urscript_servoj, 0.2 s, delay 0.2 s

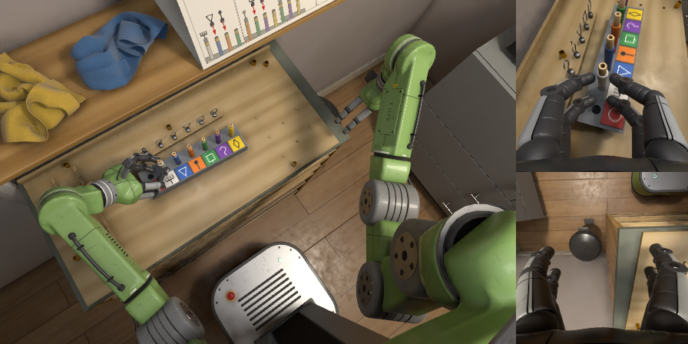R joints 42 -19 90 42 119 149 -12, 389 -471 75, 0 0 -100, 0 100 0, 126, tips 18 -74 147, 18 74 147, -18 74 147, -18 -74 147. L joints 9 -12 73 44 89 -122 53, 547 88 75, 14 -71 -69, -98 -18 -2, 18, tips 19 17 147, 18 -17 147, -18 -16 147, -18 15 146. Torso joints 654. Base. Camera 251 58 894, 18 -21 -96, -56 -83 8
servoj([0.7260, -0.3330, 1.5766, 0.7298, 2.0793, 2.5982, -0.2176]) # right
rq_move(0) # right
set_thumb([0.018, -0.074, 0.147]) # right
set_index([0.018, 0.074, 0.147]) # right
set_middle([-0.018, 0.074, 0.147]) # right
set_ring([-0.018, -0.074, 0.147]) # right
servoj([0.1623, -0.2049, 1.2676, 0.7668, 1.5610, -2.1310, 0.9198]) # left
rq_move(219) # left
set_thumb([0.019, 0.017, 0.147]) # left
set_index([0.018, -0.017, 0.147]) # left
set_middle([-0.018, -0.016, 0.147]) # left
set_ring([-0.018, 0.015, 0.146]) # left
set_torso([0.654])
set_base([0.000, 0.000, 0.0000])

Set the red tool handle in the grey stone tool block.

servoj([0.1930, -0.2404, 1.3432, 0.7928, 1.5083, -2.2328, 0.9535]) # left
set_index([0.018, -0.018, 0.147]) # left
set_ring([-0.018, 0.017, 0.147]) # left
set_base([0.000, 0.000, -0.0002])
